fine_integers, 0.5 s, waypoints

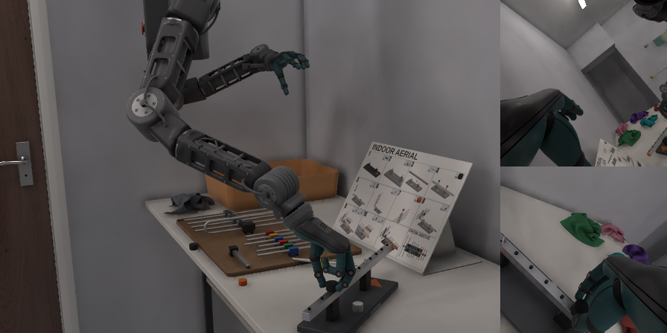R 254 -668 98, 1 -1 -100, 86 -51 1, 20, tips 15 28 125, 24 63 126, 7 63 127, -10 40 66. L 359 121 459, 25 -66 -71, -24 67 -70, 96, tips 15 12 123, 21 -106 124, 4 -106 125, -13 -107 122. Base. Camera -70 -1809 579, 14 97 -20, 99 -15 -4
25390,-66774,9830,27153,15505,44,1976,1474,2831,12496,2427,6308,12602,673,6306,12675,-986,4049,6589,35896,12117,45898,-4868,27423,-11281,9600,1506,1200,12308,2108,-10567,12423,398,-10621,12529,-1253,-10689,12155,0,0,0

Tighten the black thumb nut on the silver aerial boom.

25508,-66839,9863,30888,4529,5,258,1688,4346,11992,2213,5503,12291,575,5604,12268,-985,4053,6134,35881,12146,45897,-4868,27427,-11279,9600,1503,1198,12309,2112,-10566,12423,398,-10620,12530,-1256,-10690,12154,-3,5,-1
